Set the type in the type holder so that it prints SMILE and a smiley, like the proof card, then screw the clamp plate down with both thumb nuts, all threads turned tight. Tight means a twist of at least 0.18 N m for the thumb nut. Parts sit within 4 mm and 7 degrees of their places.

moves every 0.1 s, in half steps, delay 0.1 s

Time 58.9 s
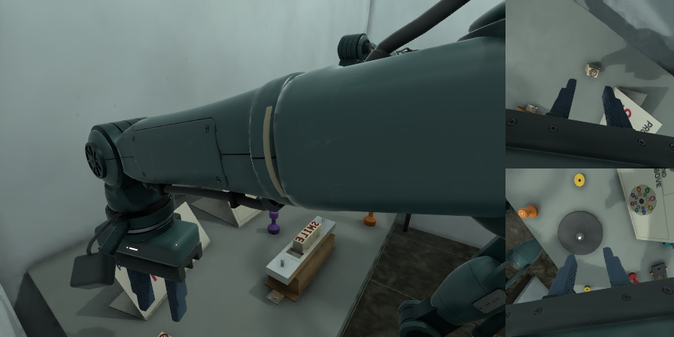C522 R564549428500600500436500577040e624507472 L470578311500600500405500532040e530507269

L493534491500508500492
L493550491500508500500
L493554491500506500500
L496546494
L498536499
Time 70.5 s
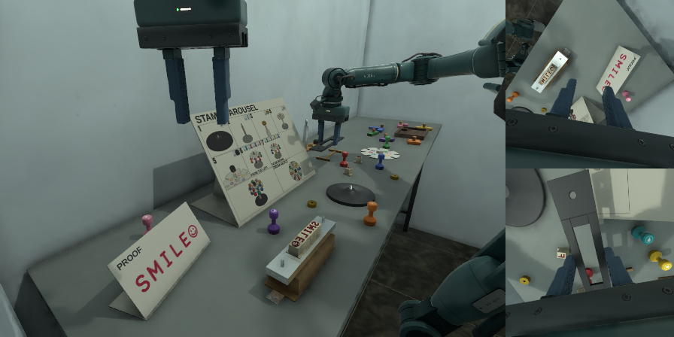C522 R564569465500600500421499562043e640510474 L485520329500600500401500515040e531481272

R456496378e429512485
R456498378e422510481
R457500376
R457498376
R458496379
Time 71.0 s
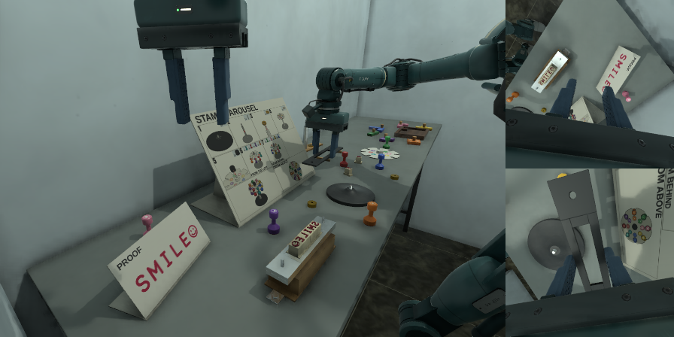C522 R552568431500600500421500562043e620514469 L485520329500600500401500515040e531481272

R458496379
R457498376
R454498378
R454498378
R457498376
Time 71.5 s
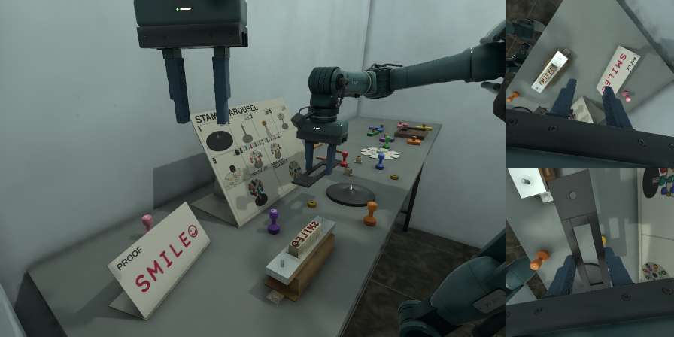C522 R540567398500600500421500562043e595518454 L485520329500600500401500515040e531481272

R459500377
R460500380
R458502379
R462506387
R467512397
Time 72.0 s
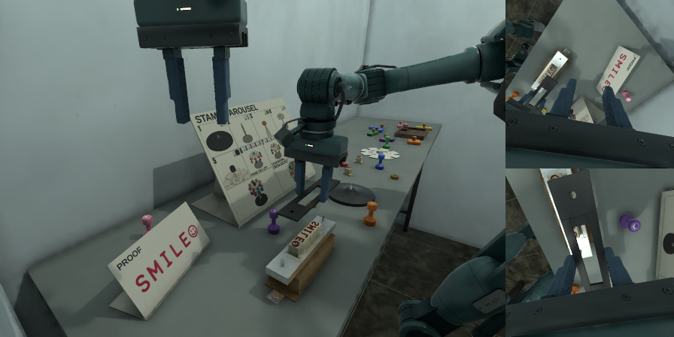C522 R529568365500600500421500562043e576518427 L485520329500600500401500515040e531481272

R476518430
R485520465
R493518489
R498512499 L500500500
R499510502
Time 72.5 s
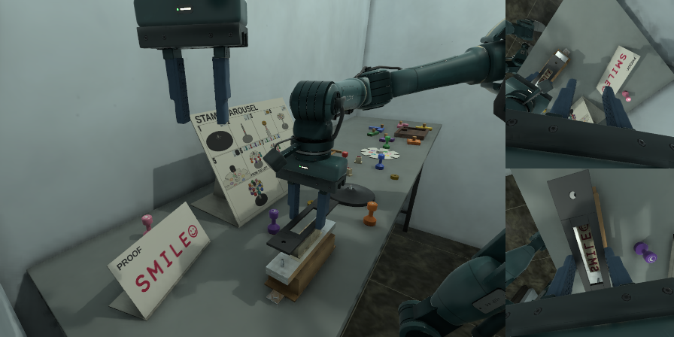C522 R525572352500600500421500562043e571518410 L485520329500600500401500515040e531481272

R499510502
R499510502
R500508500
R500508500
R500510500
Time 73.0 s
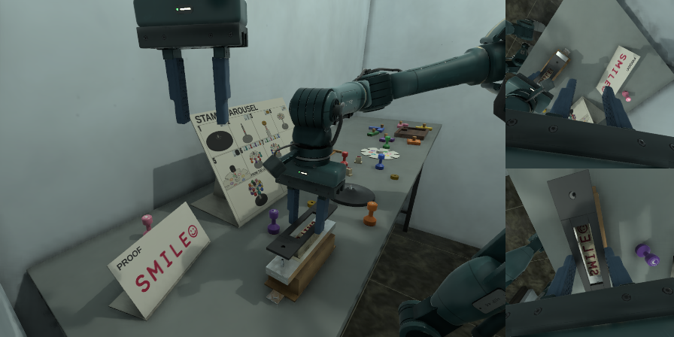C522 R524575352500600500421500562043e572520410 L485520329500600500401500515040e531481272

hold
hold
hold
R499500497
R499504496
R501506498
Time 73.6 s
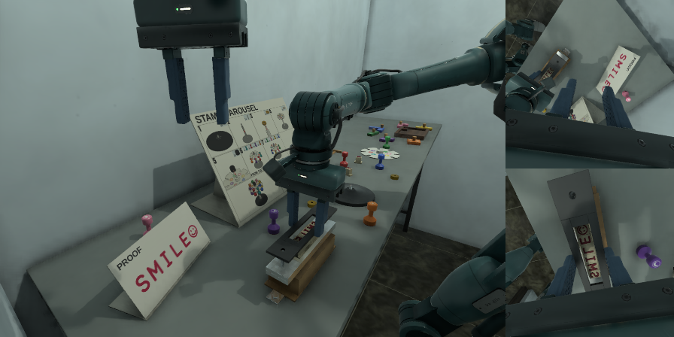C522 R524576352500600500421500562043e572520410 L485520329500600500401500515040e531481272

R500506500
R500506500
R500506500
R500506500
R500506500
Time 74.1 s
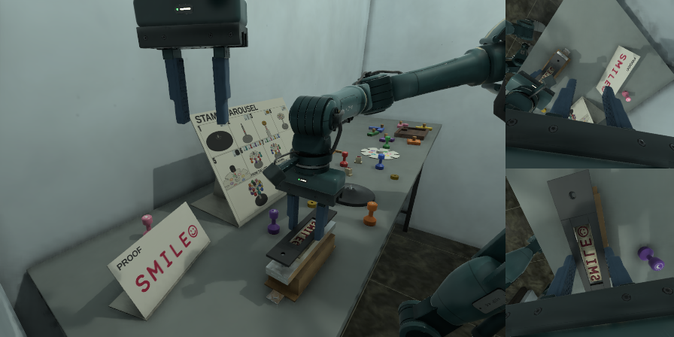C522 R524578351500600500421500562043e572521410 L485520329500600500401500515040e531481272

R500508500
R500506500
R500506500
R500506500
R500508500
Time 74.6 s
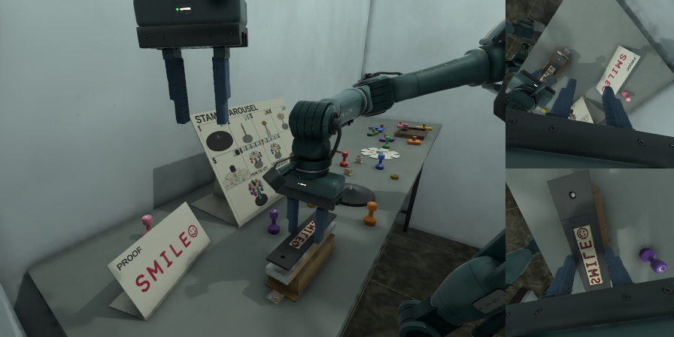C522 R524580351500600500421500562043e572522409 L485520329500600500401500515040e531481272

R500508500
R500508500
R500508500
R500510500
R500510500
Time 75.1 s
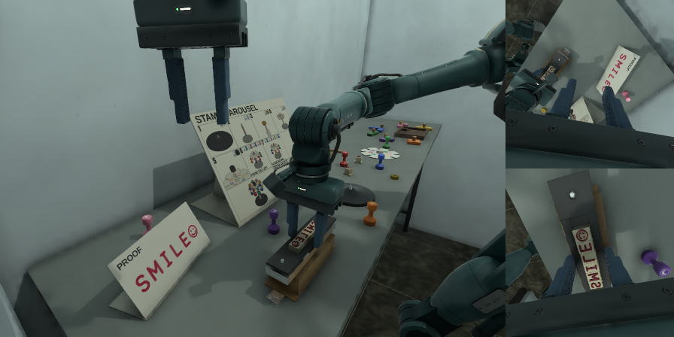C522 R524582351500600500421500562043e572523409 L485520329500600500401500515040e531481272

R500506500
hold
hold
R501502498500500500514
R501502498500500500513
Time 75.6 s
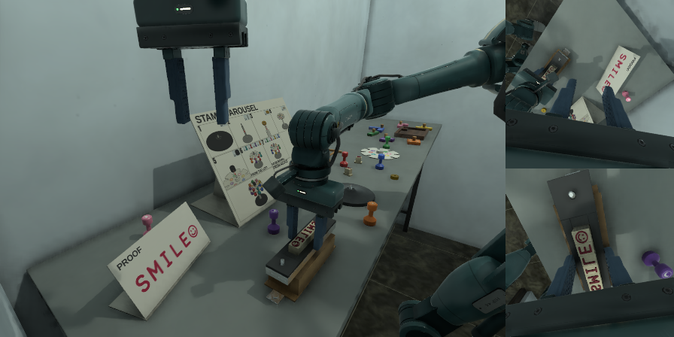C522 R524583351500600500421500562044e573523409 L485520329500600500401500515040e531481272

R500500500
hold
hold
hold
R500480500500500500484
R503458503
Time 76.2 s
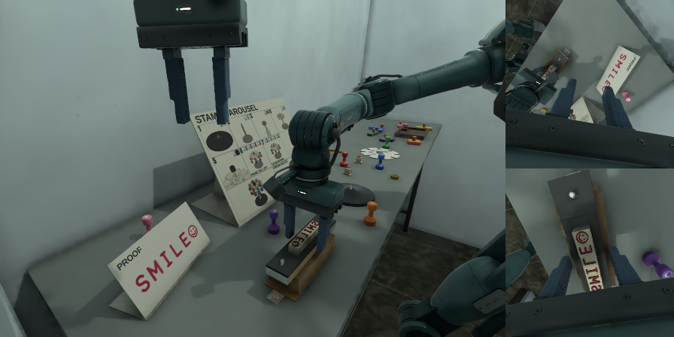C522 R524583351500600500421500562052e573524409 L485520329500600500401500515040e531481272

R516444527500504500500
R533440556500510500500 L501502503500498500505
R549448583498518499500 L511508517499494502500
R561460602500524500500 L522518533497488501500
R571470610501526498500 L537534556498480499500
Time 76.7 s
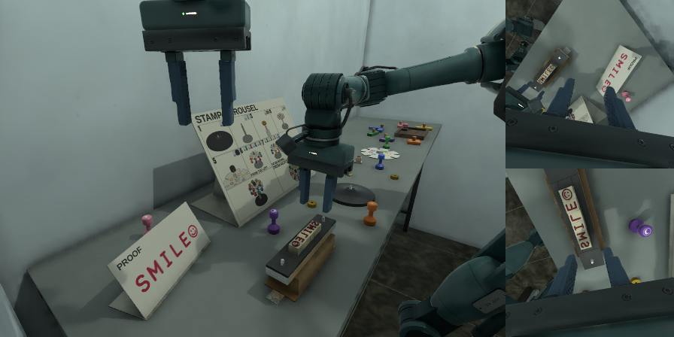C522 R532569365499600499428500569040e575519423 L487521331499600500401499512045e531481272

R573474611501524498500 L550548575501474498500
R570478608501520498500 L556554586500470500500
R568480607501520498500 L561556590500468500500
R569480610499520497500 L564556589502466501500
R570480614499520497500 L564556589502466501500e493508561
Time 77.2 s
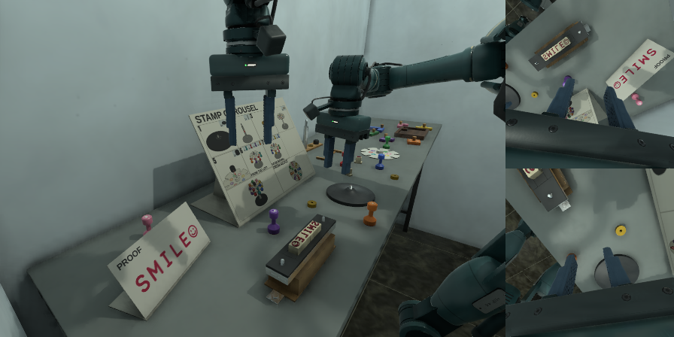C522 R551562394499600500443499582040e593517452 L501534353500600499401500486045e529485282

R570480614501520498500 L561556590500466500500e497508569
R571482610501518498500 L559554591500466500500e498520576
R571482610501518498500 L559558591502466501500e502528579
R569480610501520498500 L563560592502466501500e508524584
R569480610501520498500 L566560589501466498500
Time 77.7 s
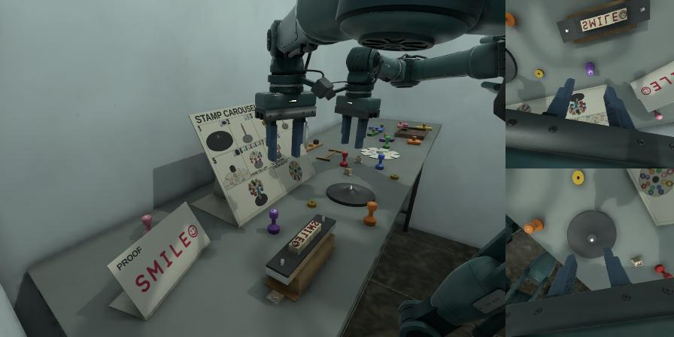C522 R570556425499600500459500591040e625512471 L518550378499600500411499455045e528489301

R570480608501520498500 L565558587500464500500
R567480605501518498500 L561560585502460501500
R565482598500516500500 L558562587502458501500
R548486574500514500500 L551560578502468501500
R531490551501510498500 L544556562502480501500
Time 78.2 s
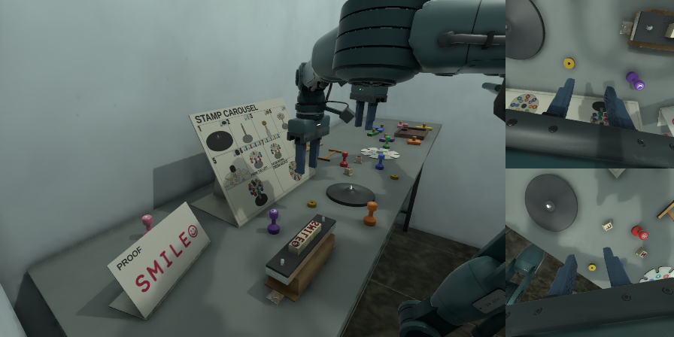C522 R588551452499600500475500597040e658504474 L535567401500600499432499427045e535498325

R514494526 L525546537502488501500
L509532516500494500500
L503524503
L502518501
L500510500
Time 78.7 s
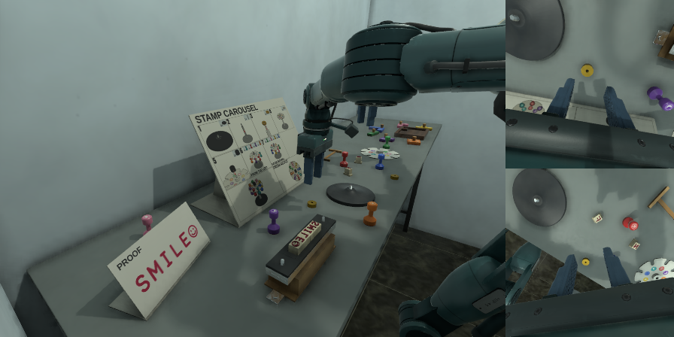C522 R591550457500600500478500598040e664502473 L540577408500600499438500422045e541505335

hold
hold
hold
L500520500
L499540502500500500492
L501552504
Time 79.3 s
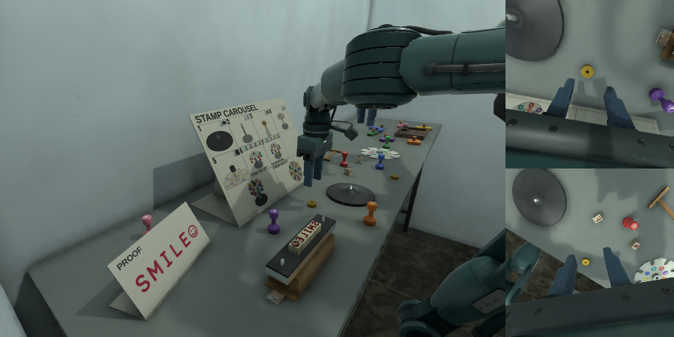C522 R591550457500600500478500598040e664502473 L540579408500600500438500422045e541507335

L501554504
L501550503
L502540501
L502528501
L502518501
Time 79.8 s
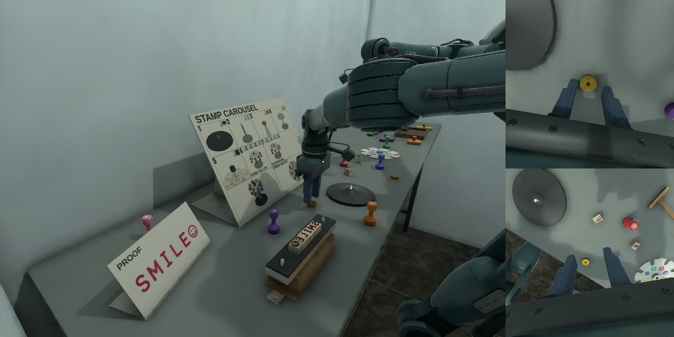C522 R591550457500600500478500598040e664502473 L540593409500600499438500422037e544515338

L502514501
L502512501
L500508500
hold
hold
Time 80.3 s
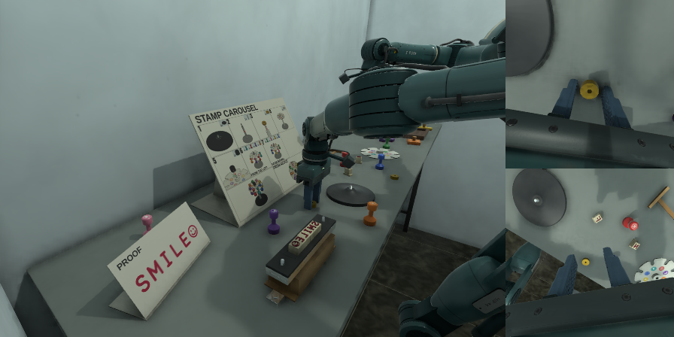C522 R591550457500600500478500598040e664502473 L540596409500600499438500422037e545517338

L500500500500500500474
hold
hold
hold
hold
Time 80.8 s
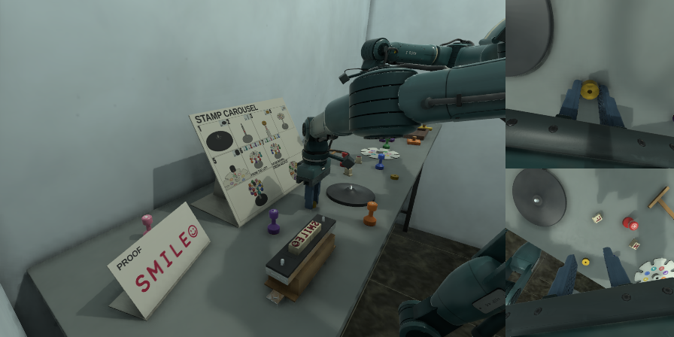C522 R591550457500600500478500598040e664502473 L540597409500600500438500422025e545517338

hold
L500480500
L500456500500496500500
L494430492500474500500
L489414477500450500500
L480412450500432500500
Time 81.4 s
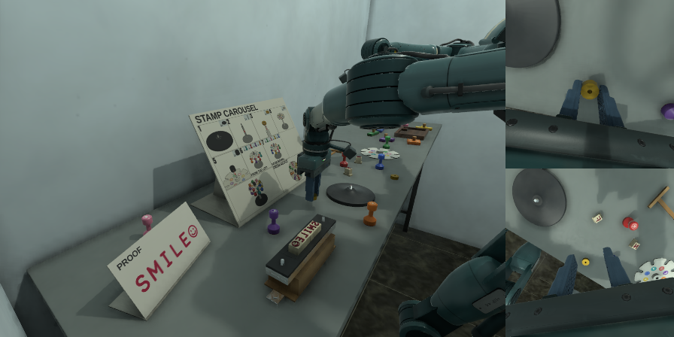C522 R591550457500600500478500598040e664502473 L540588409500600500444500417025e542511336

L471420426501422498500
L465440409501418498500
L460456397499414497500
L457470387499416497500
L458478381498422499500
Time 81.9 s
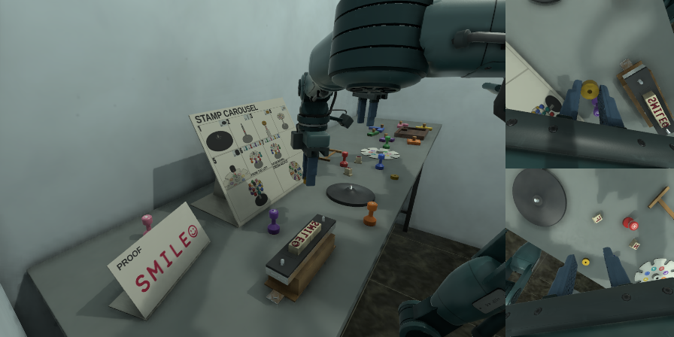C522 R591550457500600500478500598040e664502473 L532569388500600501514501401025e530498314

L456484378498424499500e487474383
L457486383498426499500e497478390
L456490386498420499500e505484391
L458494392499416497500e512488402
L460498399501422498500e517498406
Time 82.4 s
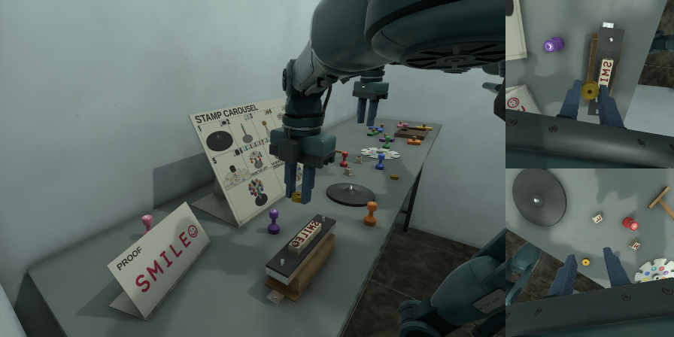C522 R591550457500600500478500598040e664501473 L520564357500600501576501435025e527492284

L465502413500438500500e518500426
L475514434498460499500e514506448
L483520458498478499500
L490522480498488499500
L498520495
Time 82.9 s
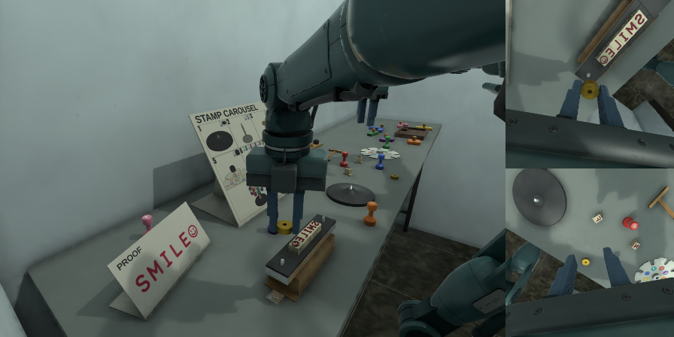C522 R591550457500600500478500598040e664502473 L512566336500600501598500481025e531493265

L499520502499500502500
L499518502
L499510502
hold
L500500500
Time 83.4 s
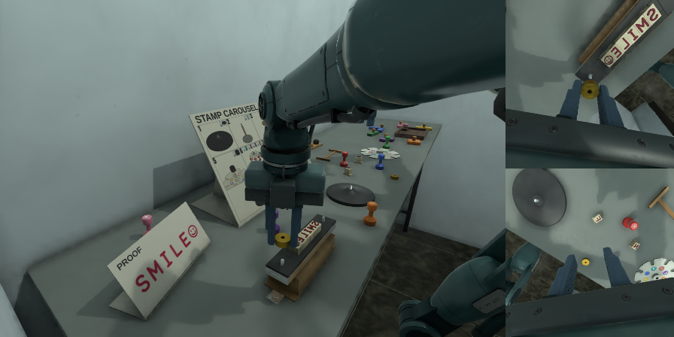C522 R591550457500600500478500598040e664502473 L512571335500600500598500483025e531495266

hold
L500502500
L500514500
L500526500
L498528499
L498522499
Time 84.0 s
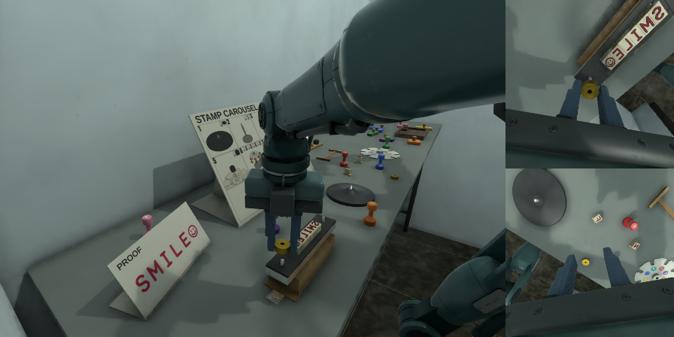C522 R591550457500600500478500598040e664502473 L512574335500600500598500482025e531496266

L500516500
L502512501
L500510500
L500508500
L499506502
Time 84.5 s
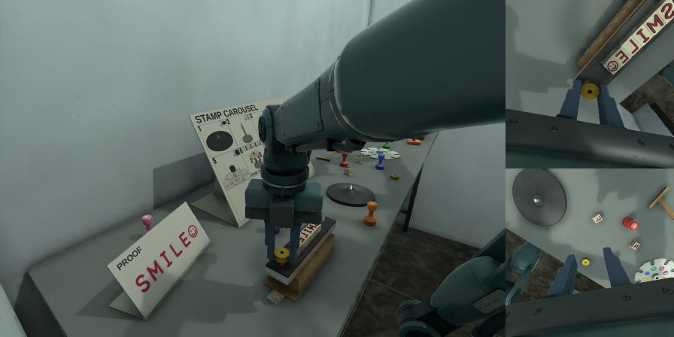C522 R591550457500600500478500598040e664502473 L512578335500600500598500482025e530498267

L499506502
L500506500
L500506500
L500510500
L500512500
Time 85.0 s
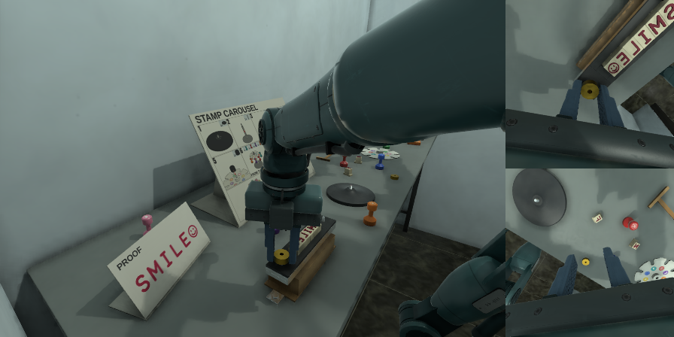C522 R591550457500600500478500598040e664502473 L512579336500600500598500482025e530499267

hold
hold
L500496500
L500480500
L500464500
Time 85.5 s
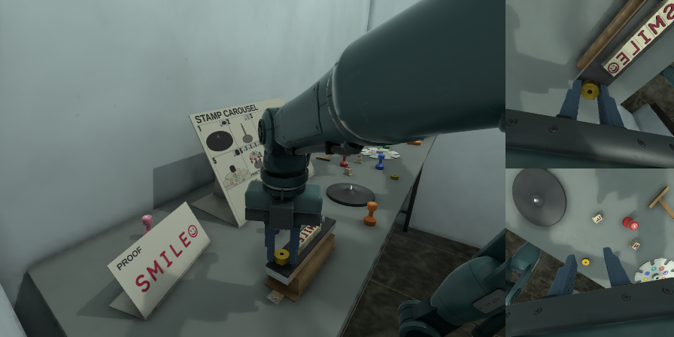C522 R591550457500600500478500598040e664502473 L511579336500600500598500482025e530499267

L500460500
L500470500
L500478500
hold
L500496500
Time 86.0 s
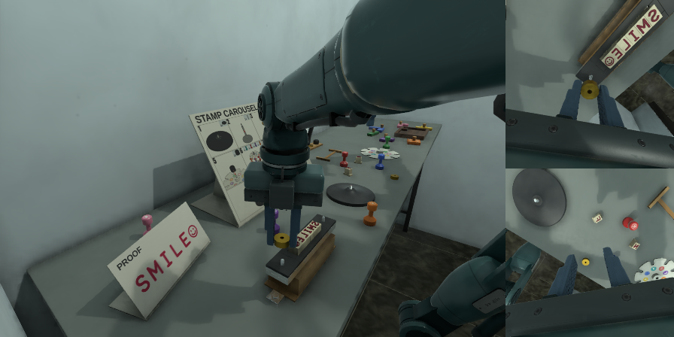C522 R591550457500600500478500598040e664502473 L511571335500600500598500482025e531495266

hold
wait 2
L502514501
L504526501e498506506
L504528499501500498500e497506508
L502522501
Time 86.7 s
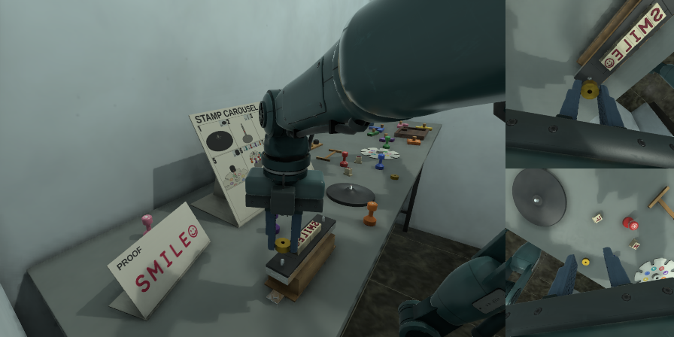C522 R591550457500600500478500598040e664502473 L512574336500600500598500482025e531496266

L502518501
L500516500
L498510499
L498508499
L500506500
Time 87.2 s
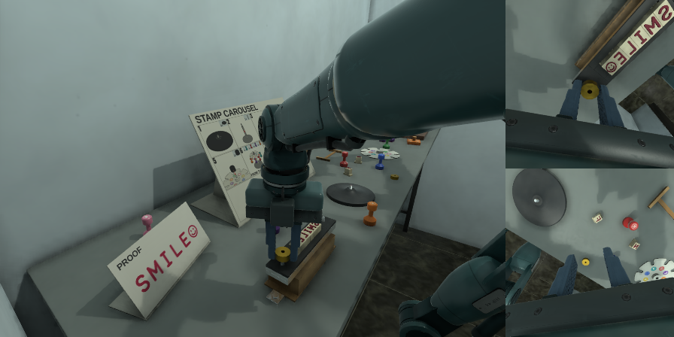C522 R591550457500600500478500598040e664502473 L512578336501600500598499482025e530498267

L500508500
L500506500
L500506500
L500506500
L500506500
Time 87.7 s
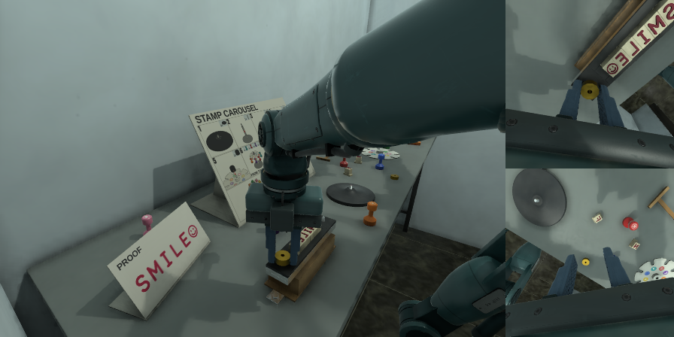C522 R591550457500600500478500598040e664502473 L512580336501600500598499482025e530499268

hold
hold
L499500502500550500500
L499500502500598500500
L499500502500614500500
